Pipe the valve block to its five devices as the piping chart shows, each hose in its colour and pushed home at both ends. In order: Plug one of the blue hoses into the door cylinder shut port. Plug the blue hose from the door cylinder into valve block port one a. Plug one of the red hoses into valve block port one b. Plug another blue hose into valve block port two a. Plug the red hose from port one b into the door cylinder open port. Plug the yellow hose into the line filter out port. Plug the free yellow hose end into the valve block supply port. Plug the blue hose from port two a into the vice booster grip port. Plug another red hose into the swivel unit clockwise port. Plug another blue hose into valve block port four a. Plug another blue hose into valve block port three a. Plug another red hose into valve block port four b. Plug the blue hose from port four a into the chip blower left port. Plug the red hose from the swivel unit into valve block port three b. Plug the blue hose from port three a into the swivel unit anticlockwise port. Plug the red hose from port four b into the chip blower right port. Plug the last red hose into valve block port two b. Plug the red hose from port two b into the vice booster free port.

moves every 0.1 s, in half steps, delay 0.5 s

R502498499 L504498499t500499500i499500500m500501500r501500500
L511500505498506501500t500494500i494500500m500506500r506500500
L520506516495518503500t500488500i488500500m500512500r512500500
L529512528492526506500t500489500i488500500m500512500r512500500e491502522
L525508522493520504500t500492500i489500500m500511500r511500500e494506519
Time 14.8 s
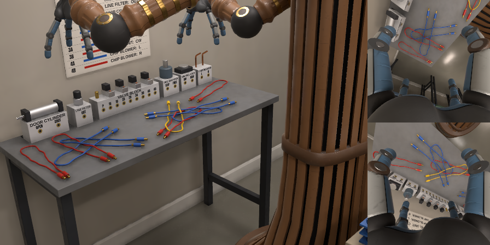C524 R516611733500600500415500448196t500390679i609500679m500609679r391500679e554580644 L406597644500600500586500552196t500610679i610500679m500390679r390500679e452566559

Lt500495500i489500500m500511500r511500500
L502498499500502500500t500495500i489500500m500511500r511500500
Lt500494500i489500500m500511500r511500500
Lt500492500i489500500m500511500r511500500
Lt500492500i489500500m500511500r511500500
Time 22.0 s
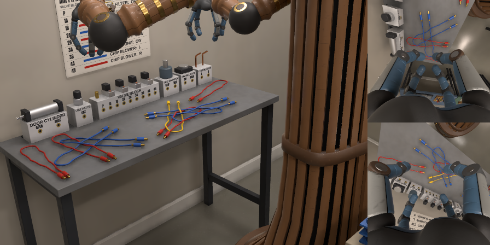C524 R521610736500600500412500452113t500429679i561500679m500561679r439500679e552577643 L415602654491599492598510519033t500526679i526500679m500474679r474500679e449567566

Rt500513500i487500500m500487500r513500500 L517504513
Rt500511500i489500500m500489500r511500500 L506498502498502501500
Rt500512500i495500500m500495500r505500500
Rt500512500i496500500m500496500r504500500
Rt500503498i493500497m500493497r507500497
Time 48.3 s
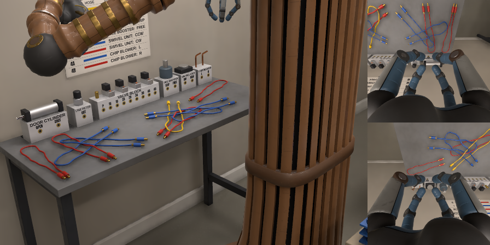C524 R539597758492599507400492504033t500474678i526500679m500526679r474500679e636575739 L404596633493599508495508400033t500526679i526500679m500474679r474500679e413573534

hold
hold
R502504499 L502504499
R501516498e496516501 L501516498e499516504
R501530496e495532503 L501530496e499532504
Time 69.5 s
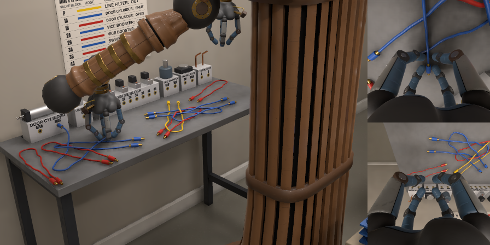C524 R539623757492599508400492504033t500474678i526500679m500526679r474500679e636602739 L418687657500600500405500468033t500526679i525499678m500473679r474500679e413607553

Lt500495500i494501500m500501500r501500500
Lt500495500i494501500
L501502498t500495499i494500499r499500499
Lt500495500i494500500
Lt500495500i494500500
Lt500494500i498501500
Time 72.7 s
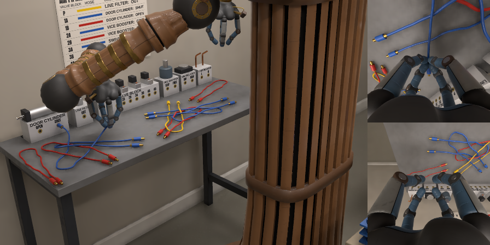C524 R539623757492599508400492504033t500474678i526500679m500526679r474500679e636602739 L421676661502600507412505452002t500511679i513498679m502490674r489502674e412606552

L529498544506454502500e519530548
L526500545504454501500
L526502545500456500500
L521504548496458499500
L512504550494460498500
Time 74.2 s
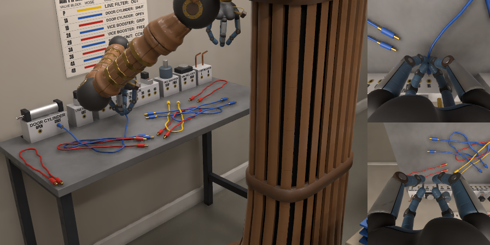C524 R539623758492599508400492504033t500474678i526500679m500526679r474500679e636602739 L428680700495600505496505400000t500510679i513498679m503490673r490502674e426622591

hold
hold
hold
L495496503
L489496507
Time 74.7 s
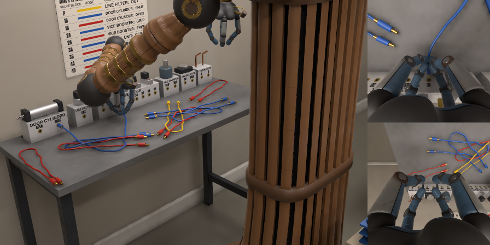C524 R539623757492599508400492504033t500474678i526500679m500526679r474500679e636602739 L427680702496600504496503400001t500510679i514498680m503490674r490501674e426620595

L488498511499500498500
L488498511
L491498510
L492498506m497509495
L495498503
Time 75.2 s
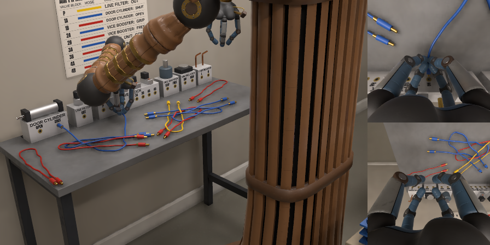C524 R539623758492599507400492504033t500474678i526500679m500526679r474500679e636602739 L426680703496600504496504400001t500510679i514498680m503490674r489501674e426619596

L493496504t500483490i473502484m497512493r512498493
L491498508t500481488i469502480m497516490r516498490
L489498507t500478486i466501477m497519487r519498487
L490496505t500475483i462501473m497522484r523497484
Lt500472481i459501469m496525481r525497481
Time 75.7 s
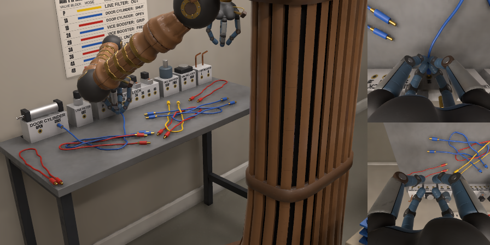C524 R539623757492599508400492504033t500474678i526500679m500526679r474500679e636602739 L424680706498600503496503400001t500511679i514498680m503490674r489502674e426617599

Lt500471479i458501467m496526479r527497479
hold
hold
L498496499
L502496492
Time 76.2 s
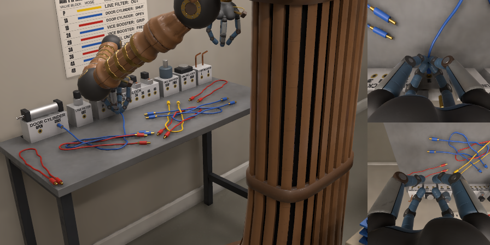C524 R539623757492599508400492504033t500474678i526500679m500526679r474500679e636602739 L423680706498600502496502400000t500511679i513499680m504491673r490503674e426617600

L508498486
L514498481
L514498481t500474482i461501471m496524482r524498482
L510498486t500479486i467501478m496518488r518498488
Lt500485491i475501485m497510494r510498494
Lt500486492i477501486m497508495r508498495
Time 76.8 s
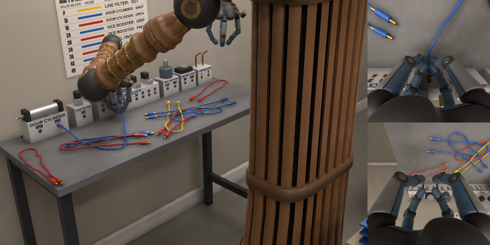C524 R539623758492599507400492504033t500474678i526500679m500526679r474500679e636602739 L423680706498600503496503400000t500511679i514499680m504491674r490502674e426617600

L499498498
hold
hold
hold
hold
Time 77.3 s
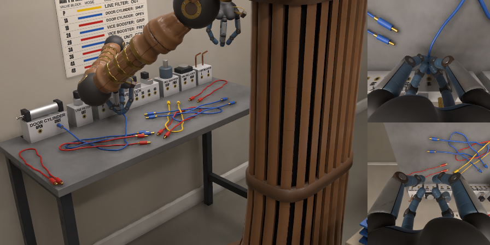C524 R539623757492599508400492504033t500474678i526500679m500526679r474500679e636602739 L426680703497600503496503400001t500511679i514499680m503491674r490502674e426619596

L499498496
hold
hold
hold
L496496501498500499500
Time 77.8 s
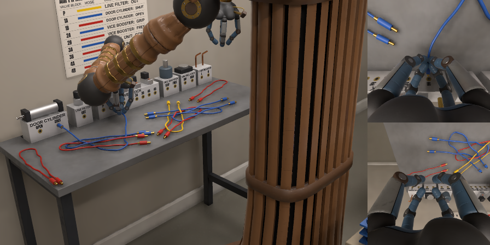C524 R539623758492599507400492504033t500474678i526500679m500526679r474500679e636602739 L426680703497600503496503400001t500511679i514498681m503490674r489502674e426619596

L491496503e493484517
L489494507499500498500
L489496507
L490496505
L490496505
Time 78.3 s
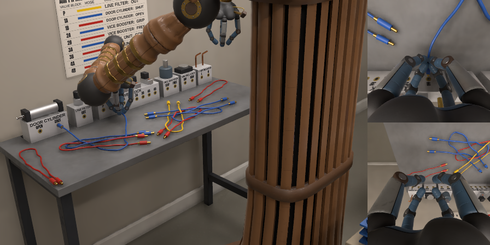C524 R539623758492599507400492504033t500474678i526500679m500526679r474500679e636602739 L426680703497600503496503400001t500511679i514498681m503490674r489501674e426619596

L493498504
L494498505
L494498505
L494498505t500484490i474502484m497511493r511498493
Lt500481489i470502481m496515491r515498491
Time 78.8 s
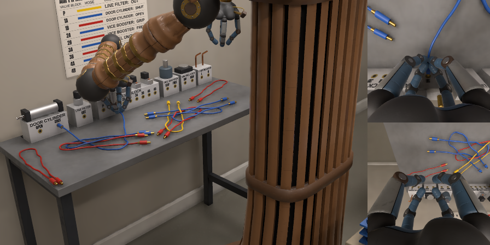C524 R539623758492599507400492504033t500474678i526500679m500526679r474500679e636602739 L423679705499600502496501400001t500511679i514498681m503490674r489502674e425616599

L498498499t500479486i467501477m497518487r518498487
Lt500476484i463501474m496522485r522498485
Lt500474481i460502470m496525481r525498481
L499498498501500502500t500471479i457502466m496528478r528498478
L501500496508500509500
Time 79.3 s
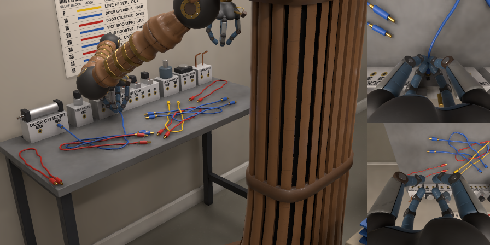C524 R539623757492599508400492504033t500474678i526500679m500526679r474500679e636602739 L422679707499600501496501400001t500511679i514499681m504490674r489502674e425615601

L501502496516500515500
L500500500513500512500
L497498503507500504500t500474482i460502470m496524482r525498482
L494498507t500471479i457502466m496527478r528498478
L491496508
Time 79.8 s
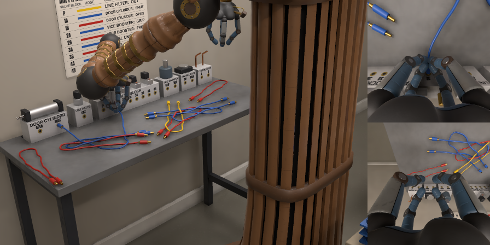C524 R539623758492599507400492504033t500474678i526500679m500526679r474500679e636602739 L422679707496600504496504400000t500510679i513498680m504491674r490502674e425616600

L489494507m496527479
L489494509
L489496509
L489496507
Lr527497479
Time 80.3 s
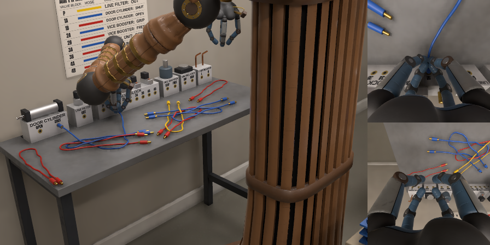C524 R539623757492599507400492504033t500474678i526500679m500526679r474500679e636602739 L422680707491599509495509401000t500510679i513498680m504491673r490502674e426619596

Lt500471479
hold
hold
L496494501t500475482i461501470m496523482r524497482
L499494496t500492492i480501485m496508494r509497493
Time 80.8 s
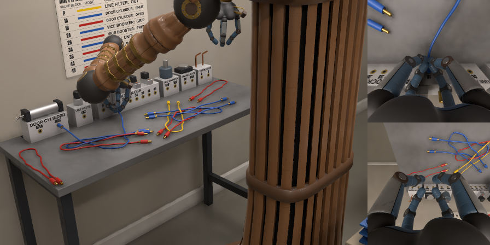C524 R539623757492599508400492503033t500474678i526500679m500526679r474500679e636602739 L421680708492599509495509400000t500510679i514499680m504491673r490503674e426618598

L499494496t500511500i504502496m496490503r491497503
L501492496t500515501i512501499m496483505r484498505
L505474491500500500500t500515500i513501499m496481506
L514458481497502497500t500509500i510500501m497485505r488498504e487484502
L524454463490510493500t500502500i504500501m499495502r495499501e484480497
L532460449486520490500t500499500m500501500r499499500e485484493
L533472447488536490500e485488481
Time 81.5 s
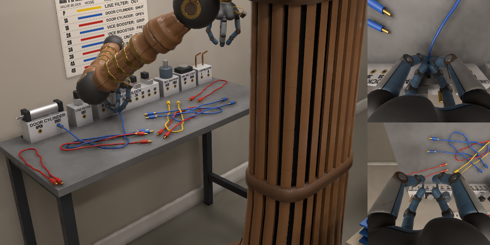C524 R539624758492599507400492504033t500474678i526500679m500526679r474500679e636602739 L421679708491599510495509401009t500516678i516500678m503487674r487502674e426618597

L530484448493550496500i499500500e483490472
L525490451498556499500
L522490454500558500500
L520492456501558498500
L517494457502558499500
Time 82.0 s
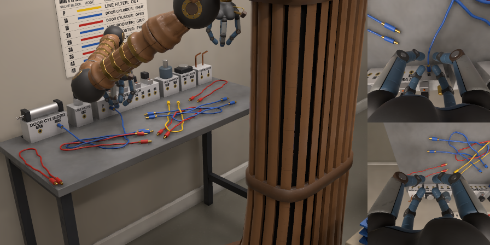C524 R539623758492599507400492504033t500474678i526500679m500526679r474500679e636602739 L427669700497600504485504401035t500527679i527500679m500472679r473500679e422615594

L519496458502558499500e483486459
L520496456502558499500e483482459
L518494455502558499500
L518494455502558499500
L519496458503558497500
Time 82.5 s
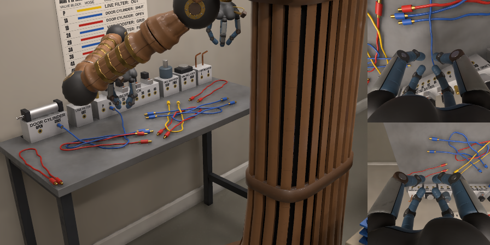C524 R539623758492599507400492504033t500474678i526500679m500526679r474500679e636602739 L433667688499600505436503423034t500527679i526500679m500473679r474500679e418614584

L519498458503558497500
L518498460501558496500
L518498460501558496500
L517496459501556496500
L516496461501552496500
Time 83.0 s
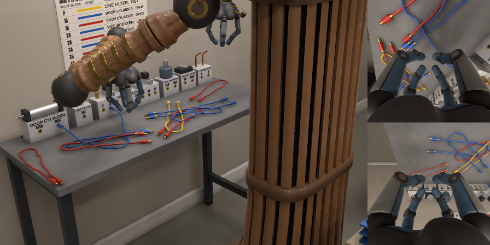C524 R539623757492599507400492504033t500474678i526500679m500526679r474500679e636602739 L439666676503600508405505470034t500527679i526500679m500473679r474500679e414610571

L515498465501546496500e489478480
L513496471501538496500
L509498478501528498500
L507498485501518498500
hold
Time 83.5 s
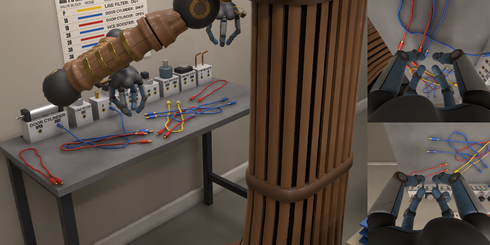C524 R539623757492599507400492504033t500474678i526500679m500526679r474500679e636602739 L444665666510599507403508524034t500527679i526500679m500473679r474500679e411605561

L501500496498502499500
hold
hold
hold
hold
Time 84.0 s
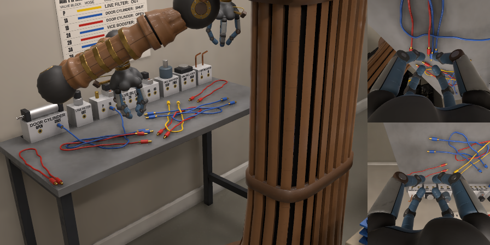C524 R539623757492599508400492504033t500474678i526500679m500526679r474500679e636602739 L447665660513599505414509550034t500527679i526500679m500473679r474500679e409601556

hold
L502498501
hold
L501500498
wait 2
L501514496501500504500
L499532496499502510500
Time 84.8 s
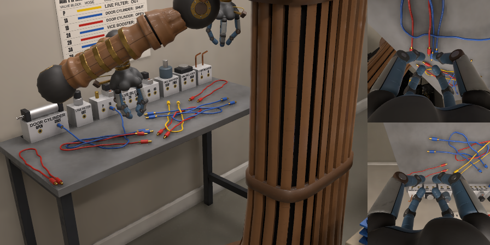C524 R539623757492599508400492504033t500474678i526500679m500526679r474500679e636602739 L447665660513599504414510550034t500527679i526500679m500473679r474500679e409601557

L498546493496502513500
L495552490495502515500
L497552491498502514500
L498548493499500510500
L501540496
L503532497
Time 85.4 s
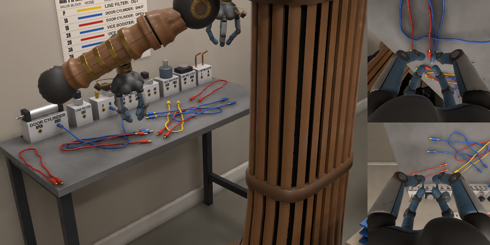C524 R539623757492599508400492504033t500474678i526500679m500526679r474500679e636602739 L446670659509600503414506551034t500527679i526500679m500473679r474500679e410602557

L502524494
L502518492500498500500
L503514490
L503512489500498500500
L503508490500498500500
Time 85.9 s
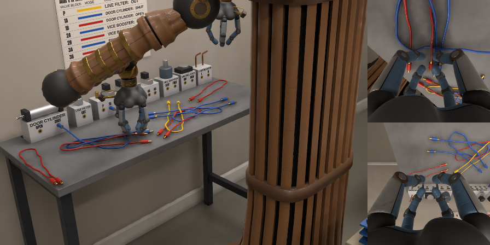C524 R539623757492599508400492504033t500474678i526500679m500526679r474500679e636602739 L445683658500600500414500552034t500527679i526500679m500473679r474500679e411605559

hold
hold
L497502497498506501500t500498500i497500500m500503500r499498501
L496498499498512501500t500496500i495500500m500506500
L498498499t500496500i495500500r499499500
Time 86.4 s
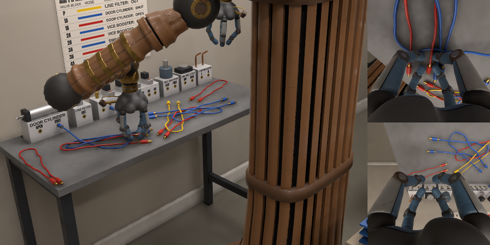C524 R539623757492599508400492504033t500474678i526500679m500526679r474500679e636602739 L446687657500600501414500550034t500526679i526500679m500473679r474501678e413607558

Lt500496500i495500500m500506500
Lt500496500i495500500m500506500
Lt500495500i495500500m500506500
Lt500495500i494500500m500507499
Lt500495500i494500500m500501499
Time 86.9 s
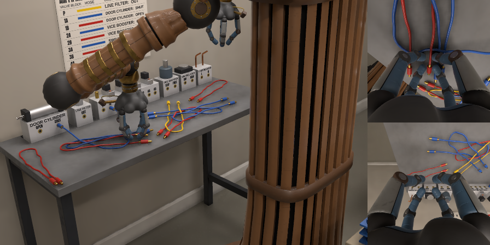C524 R539623758492599507400492504033t500474678i526500679m500526679r474500679e636602739 L446687657500600501416499554027t500524679i523500679m500477679r473501679e412606558

Lt500495499i494500499
Lt500494500i492500499
Lt500493499i497500499
Lt500492499
Lt500491498
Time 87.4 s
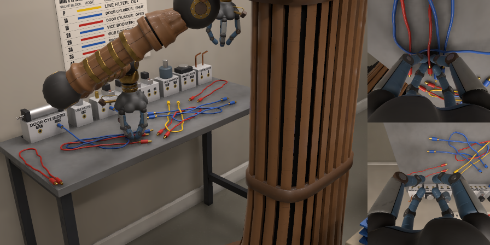C524 R539623757492599508400492504033t500474678i526500679m500526679r474500679e636602739 L446687657500600500416500555013t500518679i516500680m500485679r473501678e412606558

L501498498t500491495i487503494m500508496r507499497
L501488498t500482488i471504483m500524486r522499489
L501476496t500474481i460505471m500535475r533500480
L501464496t500479486i468503479m501527483r518500490
L501458496t500484490i476503485m502520488r505498497
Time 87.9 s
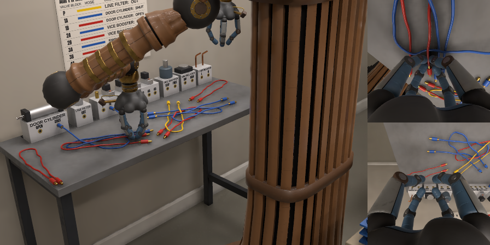C524 R539623757492599508400492504033t500474678i526500679m500526679r474500679e636602739 L446687657500600500416500555010t500513681i515496681m500483679r473501678e412606558

L501460496t500486492i478503487m502517490r503498499
L499468498
L501482498t500485491
hold
hold
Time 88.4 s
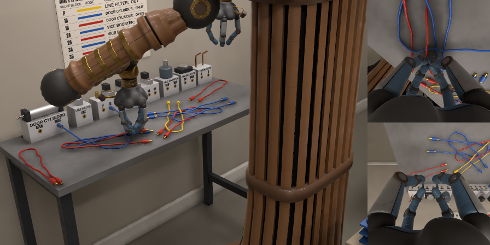C524 R539623757492599508400492504033t500474678i526500679m500526679r474500679e636602739 L446681656500600500416499555005t500510679i511497680m498486678r488502672e411604558

hold
L501498504501490498500
L500498513502478494500
L499498523503466490500
L498498529505458489500t500483490i475503485m501520488r505498497
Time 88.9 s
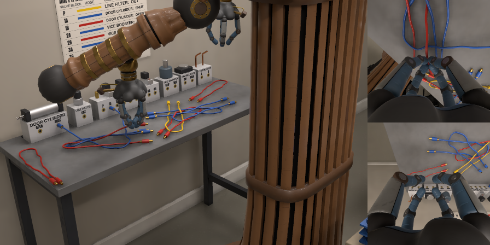C524 R539623757492599508400492504033t500474678i526500679m500526679r474500679e636602739 L446676656500600500416500555005t500511680i512497680m499486678r488502672e409601558

L499498531507454490500t500481488i471503482m501524485r509498495
L500496529507452490500t500478486i468503478m501527482r512498492
L498498529507450492500t500475483i464503474m501531478r516498489
L500500529509450492500t500473481i461503470m501534475r519498487
L501502532511452493500t500471479i458503467m501537472r522498484
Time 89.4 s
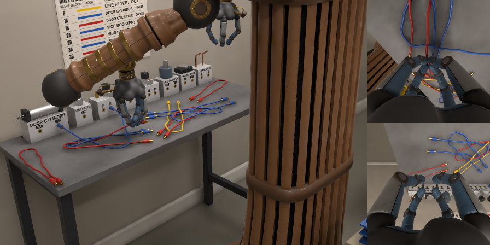C524 R539623757492599508400492504033t500474678i526500679m500526679r474500679e636602739 L445675660505600502407504537005t500511680i512497680m499486678r488502672e411605559

L499500531509450497500
L501500532507450498500
L503502532507450498500
L502502534504450499500m501536471
L500502534502450501500
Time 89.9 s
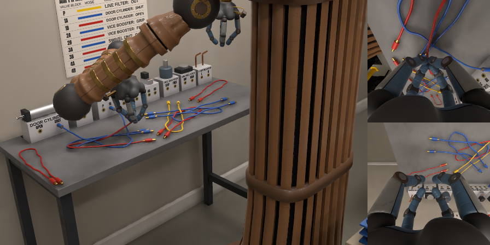C524 R539623757492599508400492504033t500474678i526500679m500526679r474500679e636602739 L445675670511599513401512492004t500510680i511497680m499487678r488502672e418615559

L502502534502450501500
L503502532502450501500e522522538
L503504532499450502500
L500504534499450502500
L502504534498450499500
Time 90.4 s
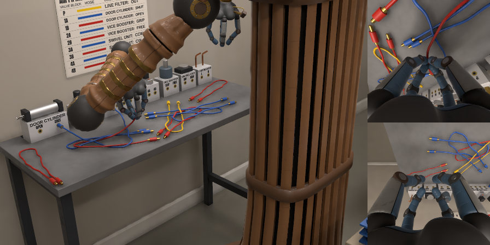C524 R539623757492599508400492504033t500474678i526500679m500526679r474500679e636602739 L445676679505598521417516447004t500510680i511498680m499487678r488502672e426626562

L498504535498452499500
L495506538496456499500
L490508539494460498500
L483508541495464496500t500473481i461502470m500533474r519498486
L477510541493470496500i461502471m500533475r518498487
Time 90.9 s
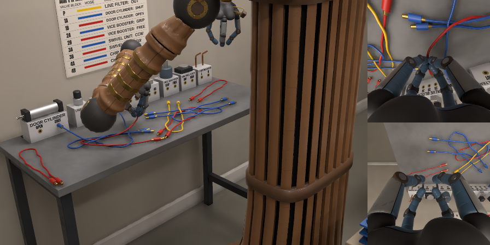C524 R539623758492599508400492504033t500474678i526500679m500526679r474500679e636602739 L445677689494598521451515414004t500510680i511498680m499487678r489502672e432632573

L471510541492480493500t500472480i459502469m500535473r520498486e490472560
L467510540492490493500t500471479i458502467m500536471r521498484e488466555
L470508531493496494500e491472543
L480504519497498495500e495480530
L489500507
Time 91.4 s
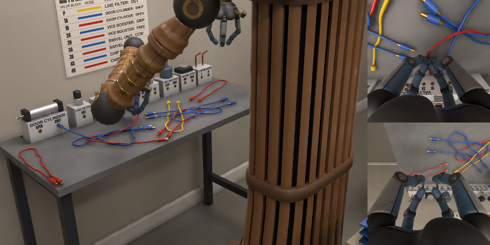C524 R539623758492599508400492504033t500474678i526500679m500526679r474500679e636602739 L442680700491599511488510401004t500510680i511498680m500487678r489502672e437633589

hold
hold
hold
hold
hold
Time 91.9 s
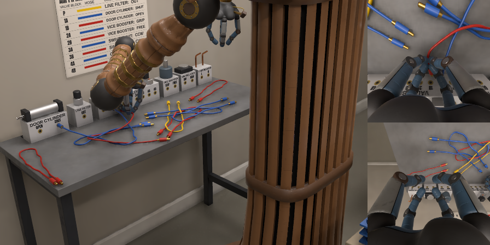C524 R539623758492599507400492504033t500474678i526500679m500526679r474500679e636602739 L435682709496600504496503400003t500510679i511498680m500487678r489502672e435626602

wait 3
L493490502500512500500
L488484507500522500500
L487484509500520500500
L489490509500512500500
L489494509
